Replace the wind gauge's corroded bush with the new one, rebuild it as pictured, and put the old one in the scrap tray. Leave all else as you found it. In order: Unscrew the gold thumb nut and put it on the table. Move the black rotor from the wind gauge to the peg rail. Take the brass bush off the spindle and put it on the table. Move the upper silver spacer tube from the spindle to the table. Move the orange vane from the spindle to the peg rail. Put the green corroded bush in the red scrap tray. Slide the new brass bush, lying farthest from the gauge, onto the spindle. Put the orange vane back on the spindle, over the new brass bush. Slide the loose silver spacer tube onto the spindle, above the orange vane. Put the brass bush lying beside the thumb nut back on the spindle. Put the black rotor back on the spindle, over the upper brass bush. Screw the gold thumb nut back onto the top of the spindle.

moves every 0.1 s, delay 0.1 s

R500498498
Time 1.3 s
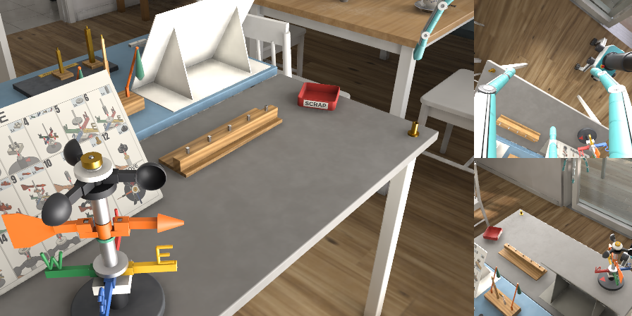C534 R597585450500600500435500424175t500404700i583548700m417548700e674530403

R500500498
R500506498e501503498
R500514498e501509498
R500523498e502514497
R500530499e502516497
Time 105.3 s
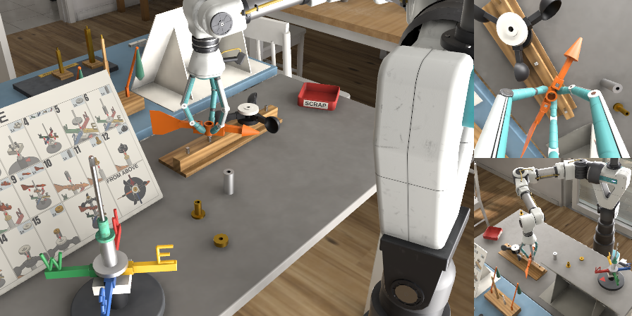C534 R482662524500600500478500402017t500482699i511507697m488508698e571572535

Rt499514495i494493497m510487495
hold
hold
hold
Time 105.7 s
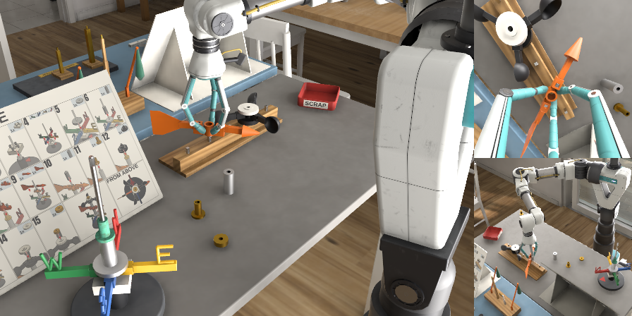C534 R482662525500600500478500402018t500481698i511507697m488508698e572572535

R500505498
R500511497
R500515497
R500514498
hold
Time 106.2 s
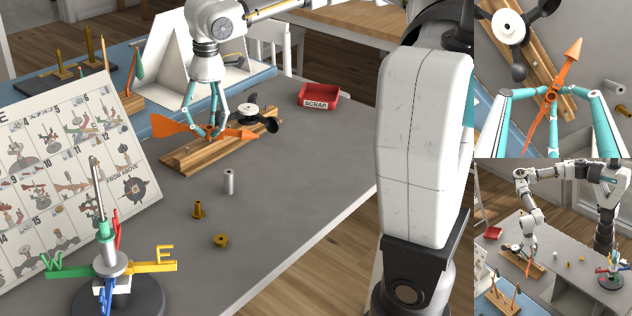C534 R481664524500600500478500402018t500481698i511507697m488508698e571574535

hold
hold
hold
Rt499511497i496495498m508490496
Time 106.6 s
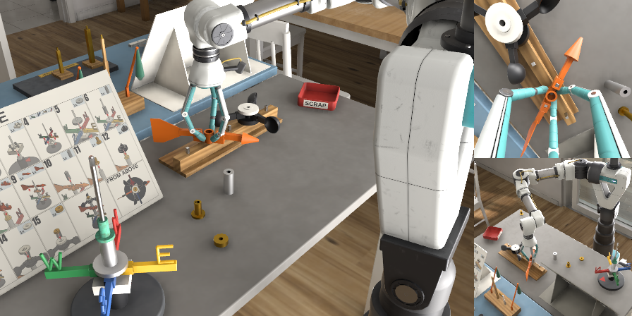C534 R481667524500600500478500402017t500481698i511507697m488508698e571575535

Rt500504499i499498499m503497499
Rt500499500i501500500m499500500
Rt500499500i501501500m499501500
Rt500499500i502501500m498501500
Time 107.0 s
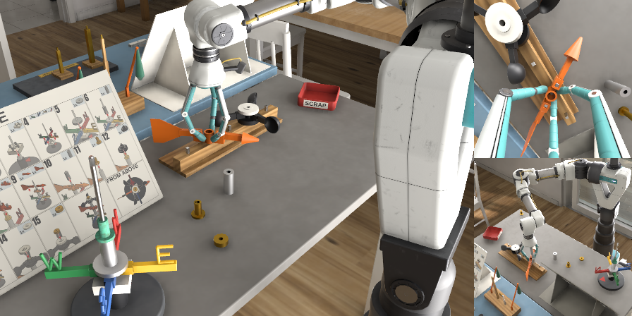C534 R481667524500600500478500402019t500480699i512507697m488509698e571575535

Rt500498500i502501500m498501500
Rt500494500i507504501m493503501
Rt500489500i512506501m488505501
Rt500492500i512506501m489505501
Rt500496501i508504501m493503501
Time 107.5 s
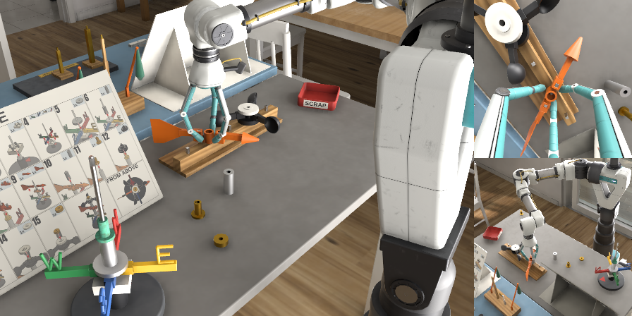C534 R481667524500600500478500402035t500473699i519512698m481512699e571575535

hold
hold
R500486499m499500500
R500472497t500501500
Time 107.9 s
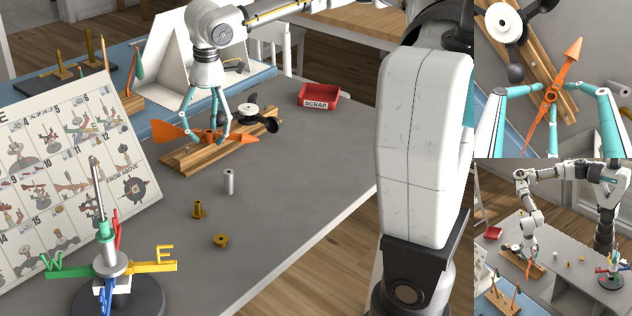C534 R481667524500600500478500402049t500468700i527516699m474515699e571575535

R497456490e501481501
R495446478t500501500i499499501m501499500
R489441462t500505499i495497499m506497499
R485440447t500502500i498499500m502499500
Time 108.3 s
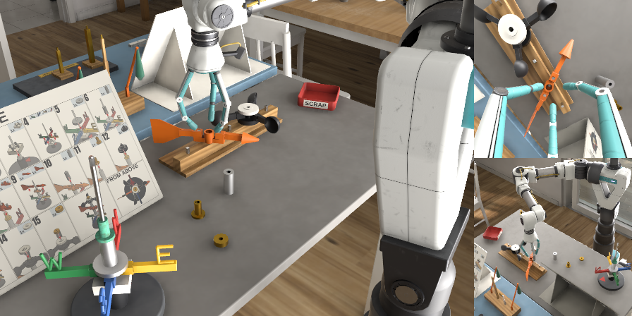C534 R481655521499600500478500402048t500470700i526515700m474515699e571570535

R482442436t500505499i496497499m504498499
R480445429t500501500i500500501m500500501e464473490
R479449425t500499500e459473487
R479451423t500499500e456473484
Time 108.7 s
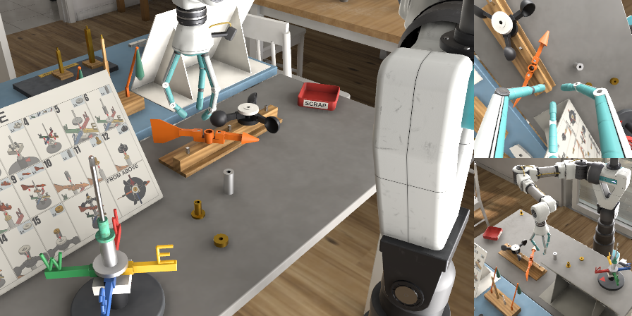C534 R475638503499600500478500402039t500474699i523513699m477513699e563563534

R479454422e453473480
R478455421t500502501i498499500m502499500e452473477
R478457420t500503499i495497498m506497498
R478458419t500501500i498499500m502499500
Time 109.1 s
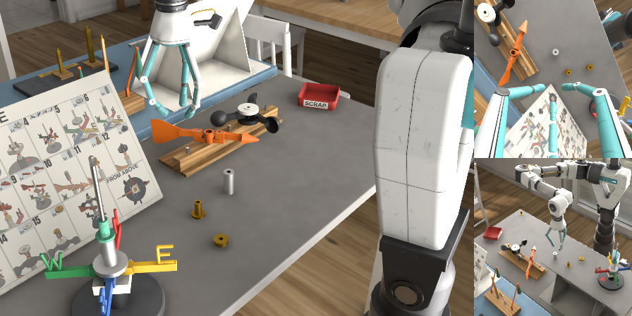C534 R469624479500600500478500402039t500474700i522513700m478513700e549554528

R478460419t500501500e448473463
R478460419e450472459
R477461418e451471454
R477463417e452472449
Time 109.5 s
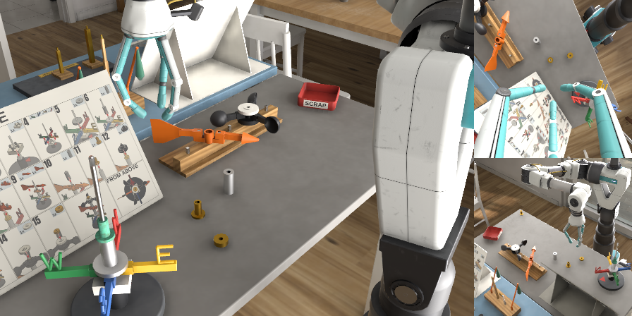C534 R462612455500600500478500402036t500475699i521512700m479512700e533545516

R477464417
R477466416
R478468417
R478471419e463483437
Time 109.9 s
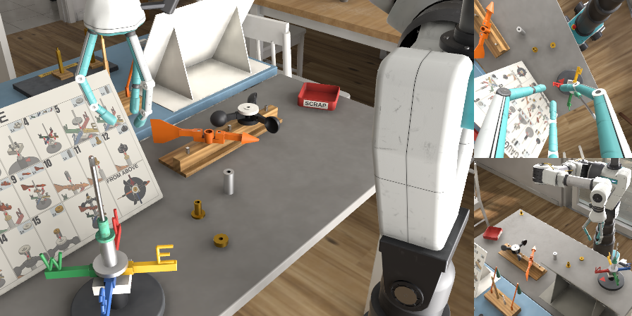C534 R455601430500600500478500402036t500475699i521512700m479512700e518537499

R481478429e471485443
R485485441
R490493459
R494500474
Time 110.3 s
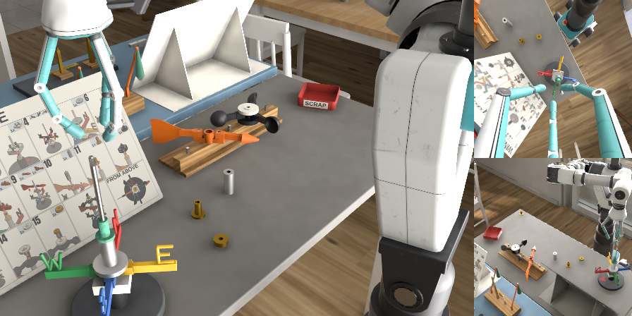C534 R449595409500600500478500402036t500476699i521512700m479512700e508531481

R496504486
R499506493
hold
hold
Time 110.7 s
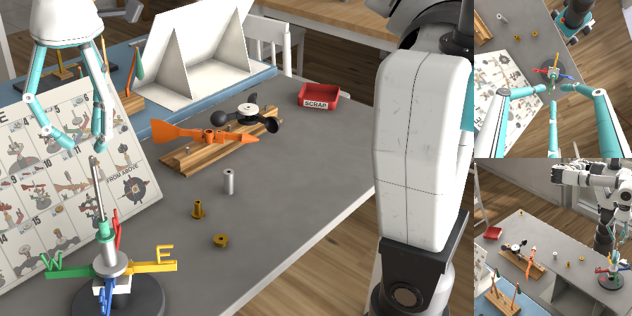C534 R448596404500600500478500402036t500475699i521512700m479512700e505532475

hold
hold
R500512499
R500526499
R500544499
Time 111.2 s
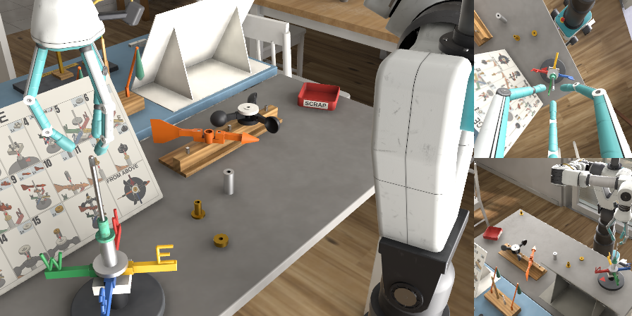C534 R448596404500600500478500402036t500475699i521512700m479512700e505532476

R500556499e492527507
R501564498e491530506
R501566498
R501562498
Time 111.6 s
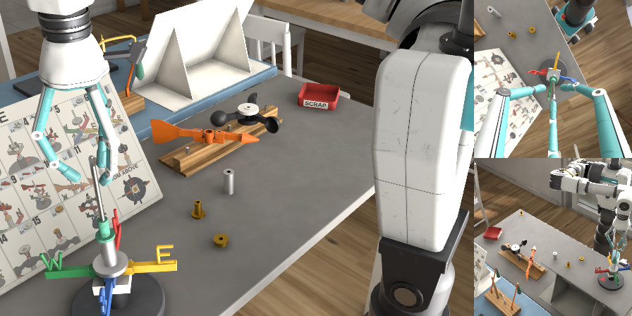C534 R448612404500600500478500402036t500476699i521512700m479512700e503539478

R501554499
R501541499
R501528498
R501516498
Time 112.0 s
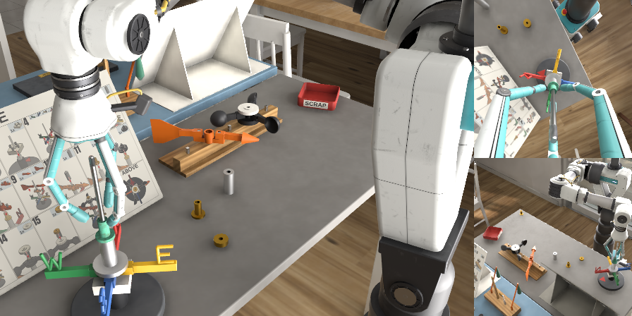C534 R448630404500600500478500402036t500475699i521512700m479512700e500548479

Re499502499
hold
Rt500503500i497498500m503498500
Rt500508500i492496500m508495500
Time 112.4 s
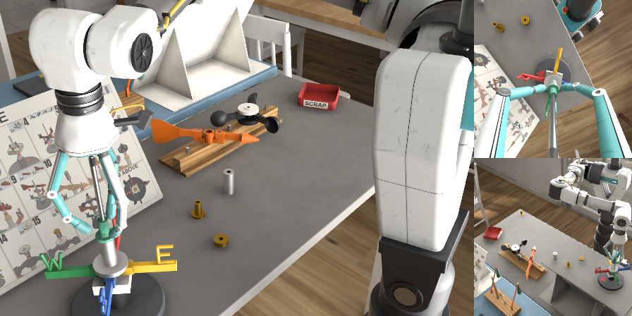C534 R448634404500600500478500402036t500475699i521512700m479512700e500550479

Rt500512500i489494500m511494500
Rt500502500i497498499m503498499
Rt500506498i492495497m509495497
Rt500504500i497498500m503498500
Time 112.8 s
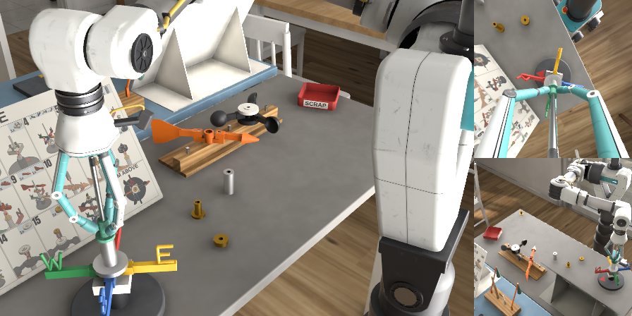C534 R448634404500600500478500402015t500485699i512507700m488507700e500550479

Rt500506499i494496499m506496499
Rt500509497i488493496m512493495
Rt500513495i483490492m518490492
Rt500512495
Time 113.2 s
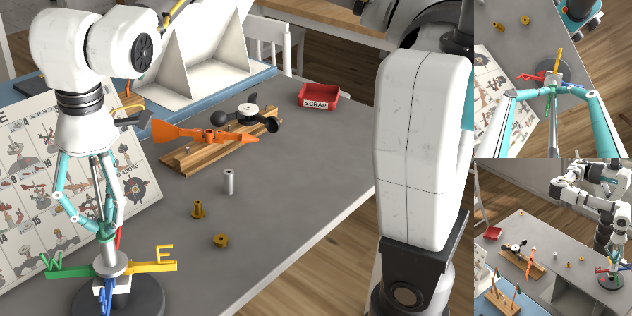C534 R448634404500600500478500402011t500487699i511506699m490506699e500550479

Ri484491493m516490493
hold
hold
R500487499
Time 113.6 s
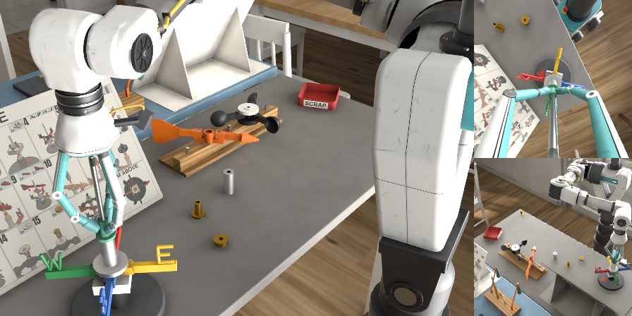C534 R448634404500600500478500402010t500488698i510506699m491506699e500550479

R500474499
R500455499
R501441499
R501432499e509467496
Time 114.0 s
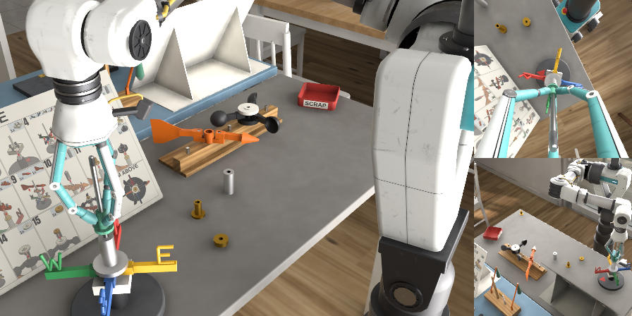C534 R448630404500600500478500402010t500488698i510506699m491506699e501547479

R501429499e509465493
R501432499e509467492
R501438499e508471491
R501451499
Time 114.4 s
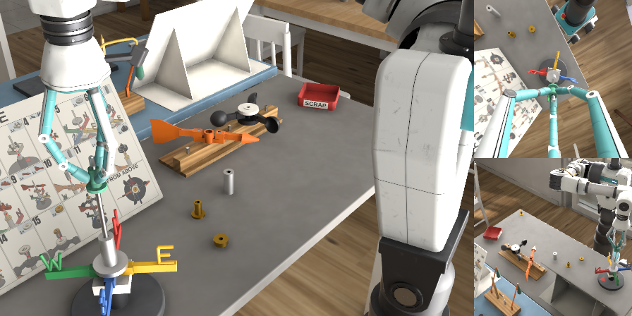C534 R448608404500600500478500402010t500488698i510506699m491506699e503537477

R501465498
R501479498
hold
hold
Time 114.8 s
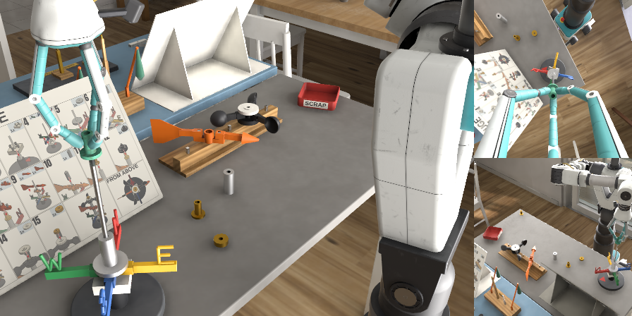C534 R448596404500600500478500402010t500488698i510506699m491506699e505531476

hold
Rt500511497m516489493
hold
R501498500
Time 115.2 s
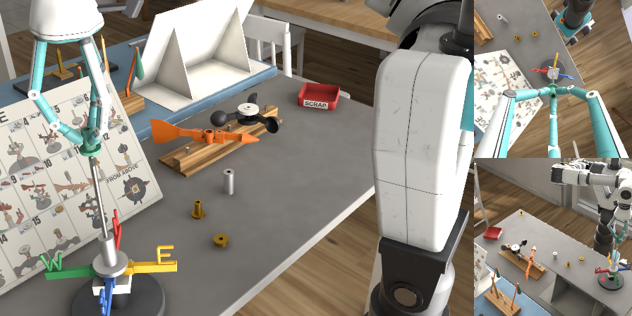C534 R448594404500600500478500402010t500488698i510506699m491506699e505531475

R505495508
R512493519
R523495537
R533501554e532502555
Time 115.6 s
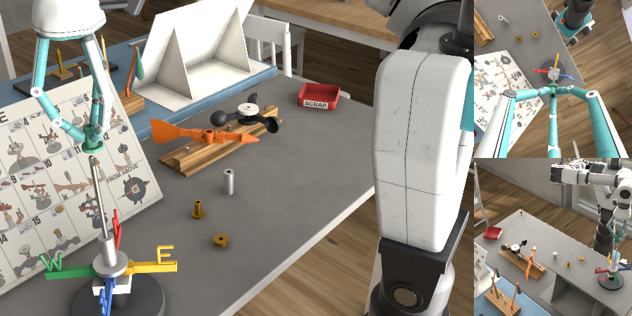C534 R449593406500600500478500402010t500487699i510506699m491506699e506531477

R541508567e541507566
R545513574e549511570
R547516576e553517569
R547518577e558520566
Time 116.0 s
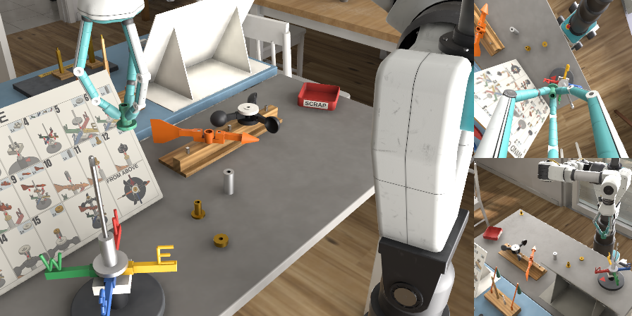C534 R459595424499600500478500402010t500487699i510506699m491506699e517532496

R547520576e563522562
R547521576e566524556
R547522575e569527551
R546523575e573528546
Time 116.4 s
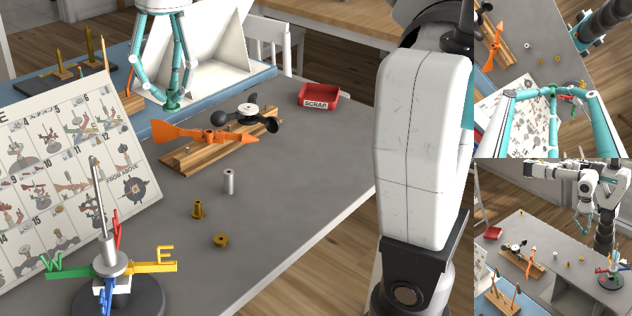C534 R473601448499600499478499402010t500487699i510506699m491506699e536538516

R546523575e575530540
R546524575e579529534
R547525575e581531528
R546525575e580529521
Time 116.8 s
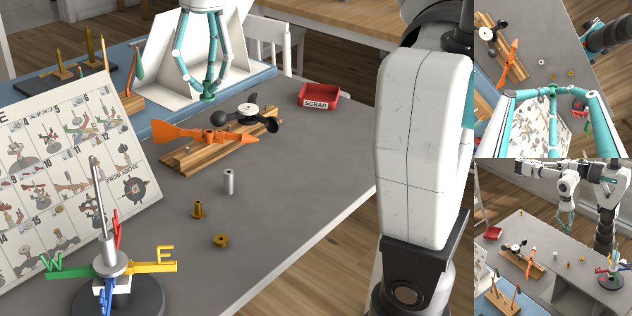C534 R487608472499600499478499402010t500487699i510506699m491506699e558546529

R547525574
R546525574
R546526574
R546526575
